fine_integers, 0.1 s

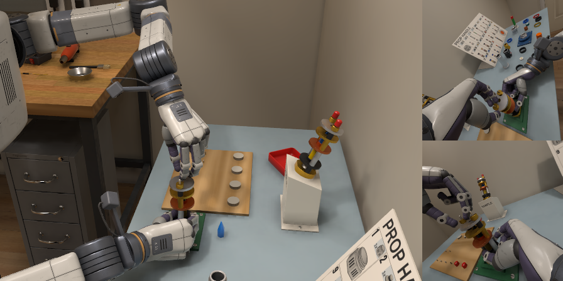R 539 -107 864, 5 93 -36, 99 -1 12, 7, tips 22 30 124, 17 63 125, 6 43 72, -10 40 64, -21 39 58. L 537 -80 966, 2 0 -100, -67 74 -2, 16, tips 15 -32 124, 24 -62 125, 6 -62 126, -10 -41 61, -22 -39 55. Base. Camera 677 -840 1475, -9 86 -50, 99 11 1
53937,-10670,86425,-14445,-15524,-11232,747,2183,3049,12376,1699,6255,12487,581,4336,7210,-1013,4003,6446,-2114,3889,5815,53714,-8010,96575,-11299,29096,-181,1554,1513,-3157,12417,2413,-6224,12526,579,-6198,12552,-990,-4059,6134,-2178,-3931,5541,0,0,0

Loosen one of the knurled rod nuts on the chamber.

53900,-10633,85123,-14577,-15555,-10959,830,1482,2960,12393,1498,6338,12510,624,4339,7186,-1025,4020,6426,-2099,3933,5764,54083,-8087,96434,-5652,30874,-245,1574,1505,-3142,12471,2411,-6174,12525,577,-6193,12551,-993,-4063,6296,-2140,-3912,5614,-5,4,1
